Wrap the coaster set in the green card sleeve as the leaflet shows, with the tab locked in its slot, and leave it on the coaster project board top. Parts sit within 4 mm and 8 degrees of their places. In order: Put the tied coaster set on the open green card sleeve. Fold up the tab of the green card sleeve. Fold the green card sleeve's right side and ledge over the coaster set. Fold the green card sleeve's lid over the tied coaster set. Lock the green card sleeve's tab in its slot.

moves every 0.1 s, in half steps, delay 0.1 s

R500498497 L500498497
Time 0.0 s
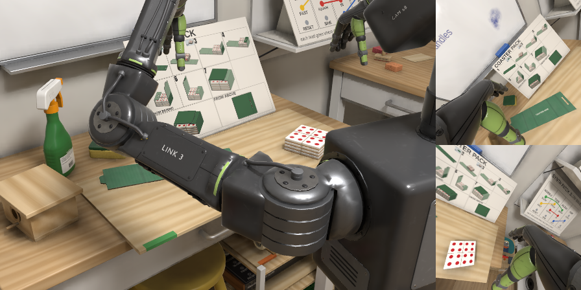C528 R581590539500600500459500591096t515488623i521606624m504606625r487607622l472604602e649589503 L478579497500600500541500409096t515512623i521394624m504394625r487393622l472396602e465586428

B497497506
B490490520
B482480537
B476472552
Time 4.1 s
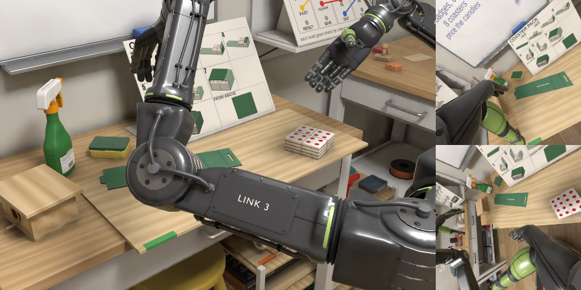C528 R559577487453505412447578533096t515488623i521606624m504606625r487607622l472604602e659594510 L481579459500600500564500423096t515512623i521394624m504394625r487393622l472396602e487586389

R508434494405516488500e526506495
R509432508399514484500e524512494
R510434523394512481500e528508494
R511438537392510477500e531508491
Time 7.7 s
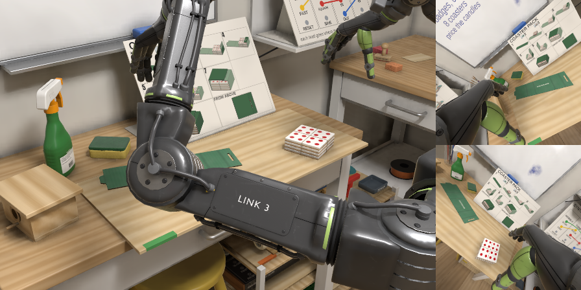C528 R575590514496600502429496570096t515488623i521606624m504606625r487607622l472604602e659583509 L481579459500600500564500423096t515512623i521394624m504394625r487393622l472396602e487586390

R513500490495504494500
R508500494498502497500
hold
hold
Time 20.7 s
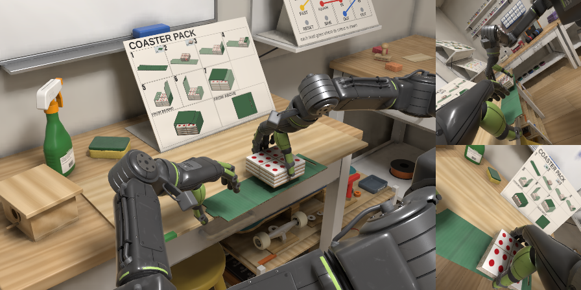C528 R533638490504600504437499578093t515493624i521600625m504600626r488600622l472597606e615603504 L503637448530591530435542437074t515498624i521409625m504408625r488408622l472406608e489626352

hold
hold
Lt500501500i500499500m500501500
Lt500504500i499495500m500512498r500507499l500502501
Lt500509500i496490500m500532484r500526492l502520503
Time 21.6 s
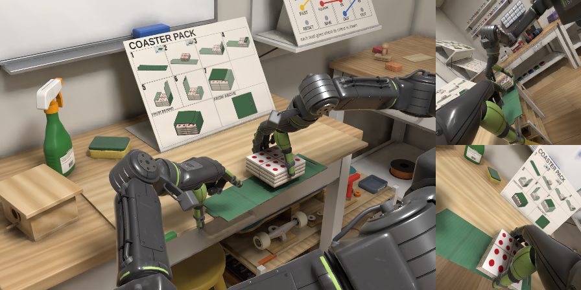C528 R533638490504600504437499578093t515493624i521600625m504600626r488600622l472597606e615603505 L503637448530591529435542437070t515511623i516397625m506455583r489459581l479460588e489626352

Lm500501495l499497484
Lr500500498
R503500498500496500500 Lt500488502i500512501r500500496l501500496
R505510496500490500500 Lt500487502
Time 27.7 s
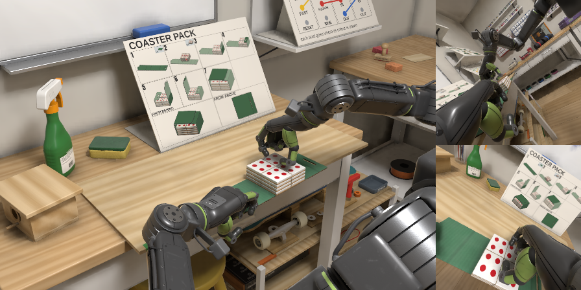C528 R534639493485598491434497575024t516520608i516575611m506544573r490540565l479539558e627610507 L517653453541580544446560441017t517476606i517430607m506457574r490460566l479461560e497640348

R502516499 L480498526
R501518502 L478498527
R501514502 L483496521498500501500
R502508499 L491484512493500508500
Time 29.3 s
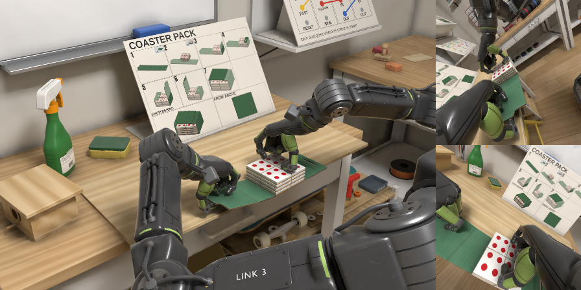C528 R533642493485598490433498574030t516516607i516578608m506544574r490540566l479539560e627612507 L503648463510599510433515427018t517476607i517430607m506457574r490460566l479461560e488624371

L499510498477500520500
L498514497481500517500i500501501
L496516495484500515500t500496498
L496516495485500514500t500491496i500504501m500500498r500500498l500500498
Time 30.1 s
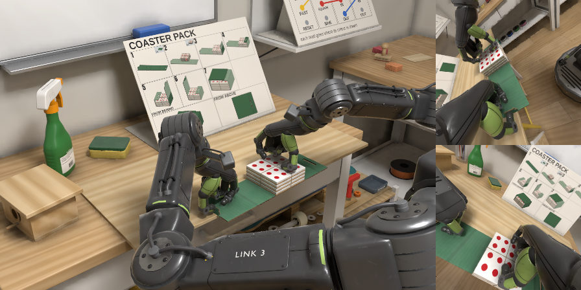C528 R533642493485598490433498574030t515516607i516578608m506544574r490540566l479539560e627612507 L501652462489599489433484427008t517470605i518437604m506457571r490460563l479461557e487619380

L513502507502500499500t500499501i499498502m500500497r500500497
L512502506507500492500t500505502i499495503m500500497r500500497l500500498
L508504504513500487500t500506502m500500497r500499497l500499498
L507506502515500486500t500506501i499496501r500499498
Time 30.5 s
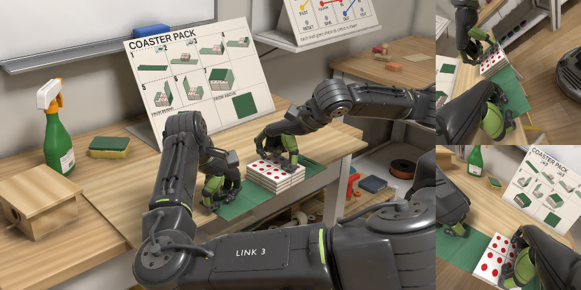C528 R533642493485598490433498574030t515516607i516578608m506544574r490540566l479539560e627612507 L504651463492599491433488427007t517468605i518436606m506457567r490460560l479461554e488619381

L504506502515500486500i499497501r500498500l500499500
Rt500498501 L504504502510502490500t500504502i499496502m500500502r500499501l500500501
Lm500500503r500500502l500500502
L503504500502500499500m500500504r500500503l500501502
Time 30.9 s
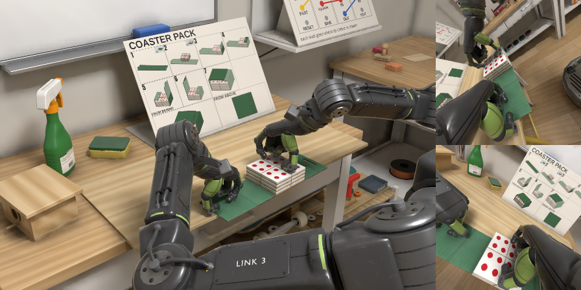C528 R533642493485598490433498574030t516516607i516578608m506544574r490540566l479539560e627612507 L504652464499600499432499427012t517472605i517434607m506457567r490459559l479460554e488622377

Rt500498500 Ll500501502
L502504499t500502501m500500502r500500502l501501502
Rt499498500 Lm500500502r500501502
Ll500500502
hold
Lt500498501i500501501m500500501r500500501l500500501
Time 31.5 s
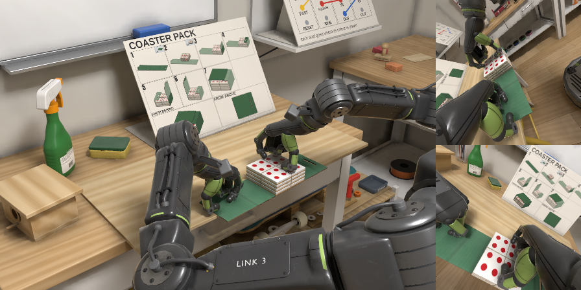C528 R534642493485598490433498574030t516516607i516578608m506544574r490540566l479539560e628612507 L504652464499600500432499427013t517473605i517433607m506457571r491460564l479461557e488622377

R507494500 L502492499502500499500t501495500i501504499
R511476501501500502500 L502474499502500496500t501491499i501508498m500500498r499499498l501499498
R535472513510502510500 L513460513511500489500t500501501i500499501m500500502r500500502l500500502
R567480524521506517500t500501500e578496513 L528456529521500481500r500500502l500500502e502502506
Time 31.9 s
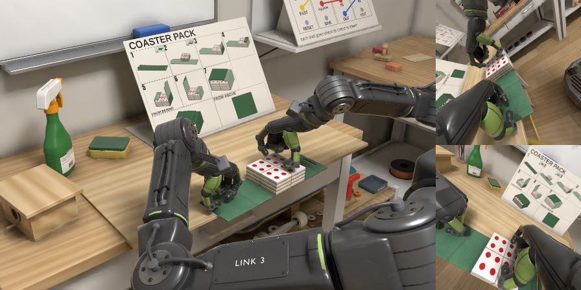C528 R535639493484598491433496574032t515514607i516578608m506544574r490540566l479539560e628611507 L504649465502600501432502427005t518467605i518438606m506457571r490459563l479460557e488622377

R586490530526508520500 L538456539526500478500m500500502r500500502l500500502
R588496533526508520500 L537456542527500476500m500500501r500500501l500500501
R583504532526508520500 L537462542526500475500
R576512530526506520500 L535468542526500475500
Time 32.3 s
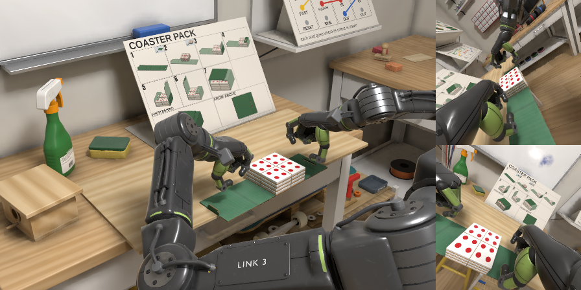C528 R552638501470595511440473575031t515515607i516578608m506544574r490540566l479539560e648612509 L513639474518596520435527429013t517473606i518433608m506457574r490460566l478461560e489624379

R561538521523504517500 L541490544519500483500
R544564511521504514500e564532476 L549516543511500491500
R529566505519502511500e543532477 L545528539
R514552502513500507500e522526483 L531524527
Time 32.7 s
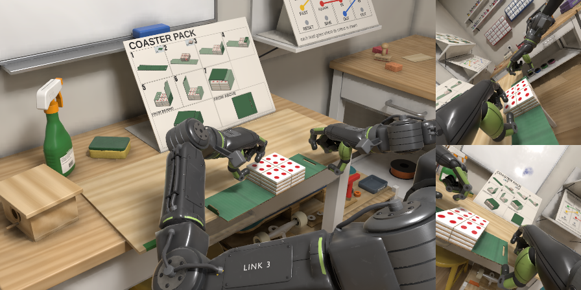C528 R564647506459587527447453571031t515515607i516578608m506544574r490540566l479539560e667617504 L522639484529591531438542434013t517473607i518433608m506457574r490460566l478461560e493629384

R507530500508502504500 L517512515
R502510499 L505504504
hold
hold
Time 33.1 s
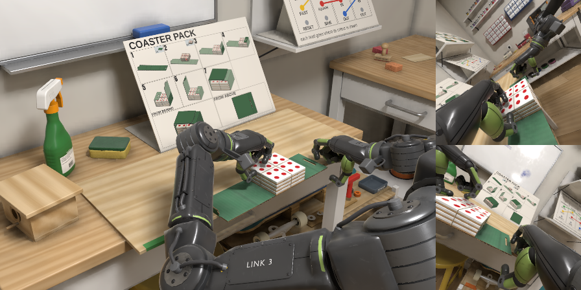C528 R565653506457585532449448569031t515515607i516578608m506544574r490540566l479539560e670621502 L525642487529591531438542434013t517473607i518433608m506457574r490460566l478461560e495631388

L500498497
hold
hold
R499498496 L499498496
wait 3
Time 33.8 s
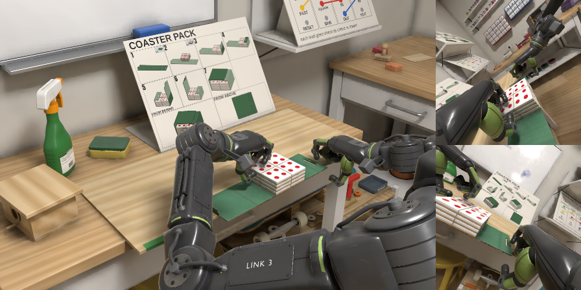C528 R565653506457585532449448569031t515515607i516578608m506544574r490540566l479539560e670621502 L525642487529591531438542434013t517473607i518433608m506457574r490460566l478461560e495631387

R490498513 L505506504
R480498526 L508516507
R478498524 L506518505
R485494514 L504512502
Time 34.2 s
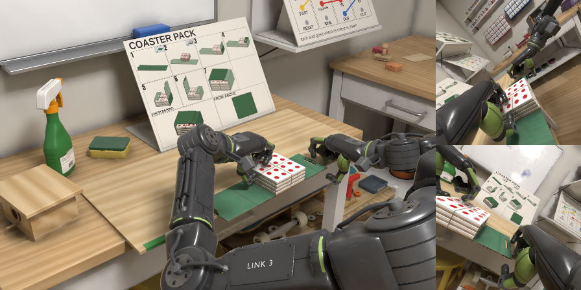C528 R563653509457585532449448569031t515515607i516578608m506544574r490540566l479539560e669621503 L526644488529591531438542434013t517473607i518433608m506457574r490460566l478461560e496632388

R493478508
R498460504 L502510499
R494448502501498504500
R483444501499496508500e496478511 Li499500502
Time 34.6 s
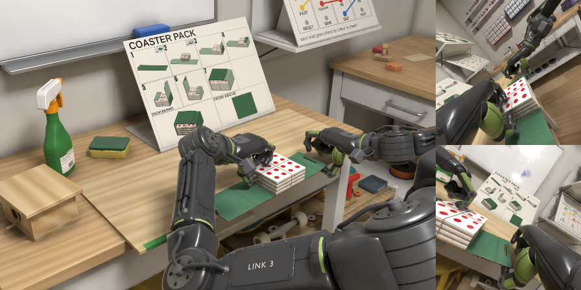C528 R560649511457585532449448569031t515515607i516578608m506544574r490540566l479539560e667620504 L526644488529590532438543434013t517473607i518434607m506457574r490460566l478461560e496633388

R474442495497494510500e483480511
R467444487497494510500t501501499e475488510
R463452478499494511500e466496508
R461464472499494511500 Li499499503
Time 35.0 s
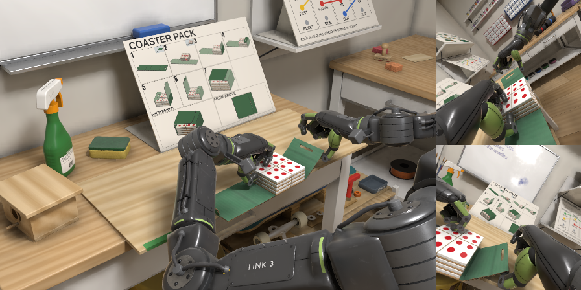C528 R555637510451582529450446567031t515515607i516578608m506544574r490540566l479539560e664616506 L526644488529590532438543434013t517473607i517434607m506457574r490460566l478461560e496633388

R462476471499496511500
R468490474500498513500
R478512481503496513500 Lt500499499
R487532490506492511500
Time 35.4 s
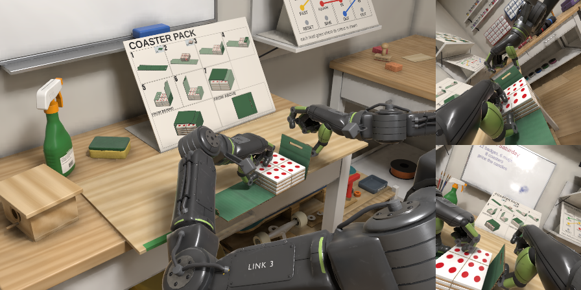C528 R547631505443577527453442566030t516516607i516578608m506544574r490540566l479539560e656619506 L526644488529590532438543434013t517473607i517434607m506457574r490460566l478461560e496633388

R492532493508482504500
R494522495510474500500 Li499499503
R494514495509470498500e528482501
R492512493509470498500t501499500e522478503 Lt500500501i499498503
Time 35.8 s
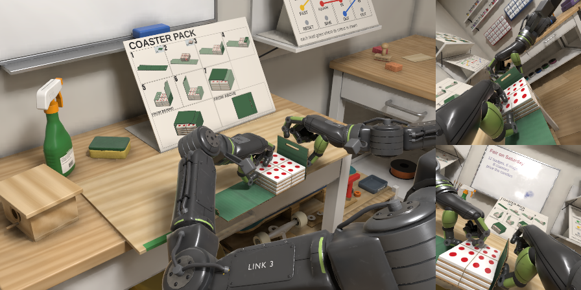C528 R544637503436574524447436556030t516516607i516578608m506544574r490540566l479539560e660622505 L526644488529590532438543434012t517473606i517434607m506457574r490460566l478461560e496633388

R492506493510472493500e514476505
R492502493507476487500t500499500e505470509 Li499498503
R494498495508478484500e499464511
R492498493508478484500e494460512 Lt501500499
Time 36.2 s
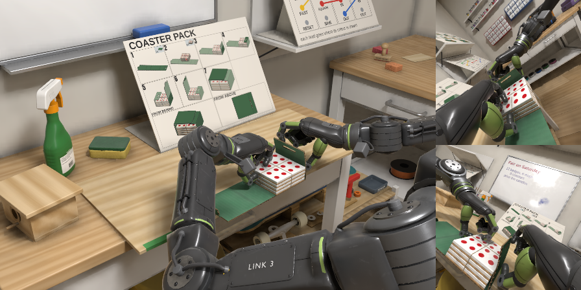C528 R543639502437576515434437540030t516516607i516578608m506544574r490540566l479539560e663616506 L526644488529590532438543434013t517473607i517434607m506457574r490460566l478461560e496633388

R493498490506478485500e491458512
R493500490503480485500 Li499497504
R494502492502482483500
R494504492501484484500 Lt500499500
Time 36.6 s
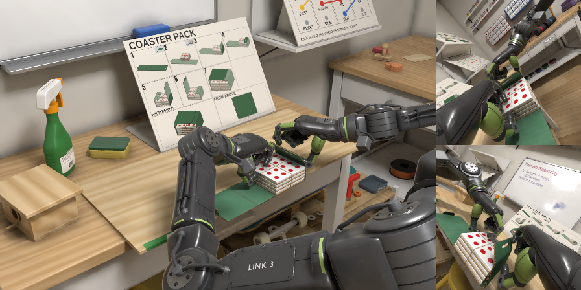C528 R542639501444582510422443527031t516515607i516578607m506544574r490540566l479539560e662608508 L526644488529590532439543434013t518473606i517434607m506457574r490460566l478461560e496633388

R496506495494490482500 Lt499499500
R498508497485500481500
R501508502481514482500
R504508505481522485500 Li499497503
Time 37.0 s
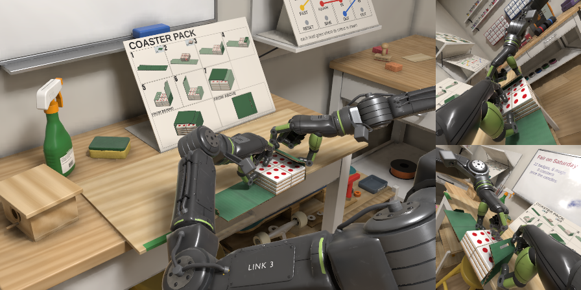C528 R541640500453588502414454523031t516515607i516578607m506544574r490540566l479539560e658599510 L526644488529590532439543434012t517473606i517434608m506457574r490460566l478461560e496633388

R502508503483520488500
R502508503487514490500
R501506502491510492500
R501506502494508495500i500500501
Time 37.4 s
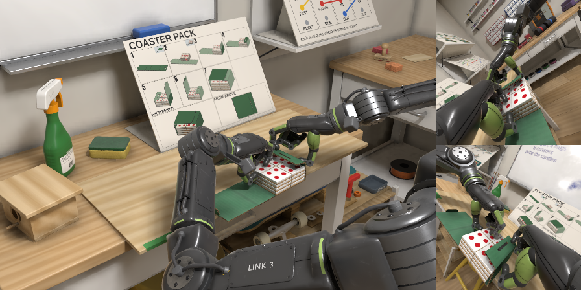C528 R542641500461592496415466539031t515516607i516578607m506544574r490540566l479539560e656597510 L526644488529590532439543434012t517472606i517433608m506457574r490460566l478461560e496633388

R504506505496508498500 Li499497502
R508506507498508501500t501500500
Li499498502
R504506505i499500501
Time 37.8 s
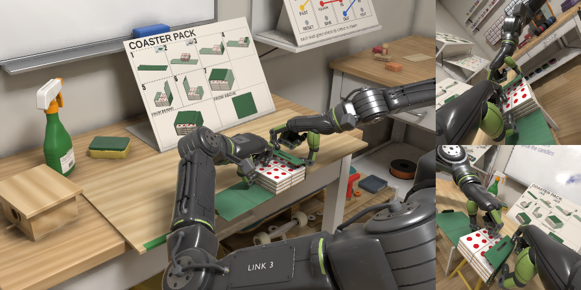C528 R543641501461592496417467544031t516515607i516579607m506544574r490540566l479539560e656598510 L526644488529590532439543434013t517472606i517432608m506457574r490460566l478461560e496633388

hold
hold
L494494492t499507500i498492502
Ri499500502 L488478484498498501500t499511502i497484501
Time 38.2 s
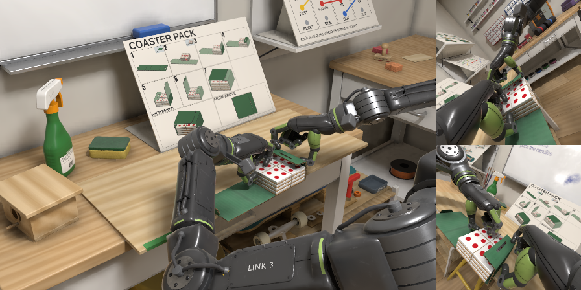C528 R543641501461592496417467545031t516515607i516578607m506544574r490540566l479539560e656598510 L526644488529590532439543434013t517472606i517432608m506457574r490460566l478461560e496633388

L484470477501484502500t498511502i498486499
L487476470503470500500t499506500i500495498
L489486466503464500500i501502498e482496433
L491490469504464502500
